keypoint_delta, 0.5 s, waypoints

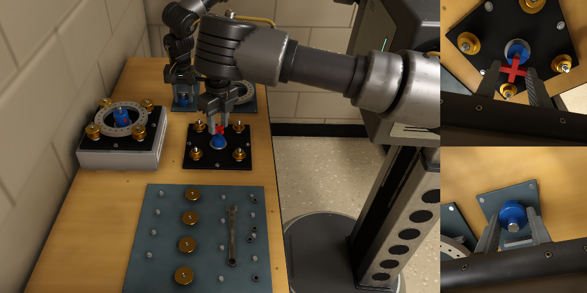R -126 703 1001, 0 100 0, -100 0 7, 39. L -5 644 778, 0 100 0, 73 0 68, 39. Base. Camera 727, 0 68 73, 100 0 0

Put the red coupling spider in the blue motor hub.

R500500500461500502538500497 L501524510495500496501499502
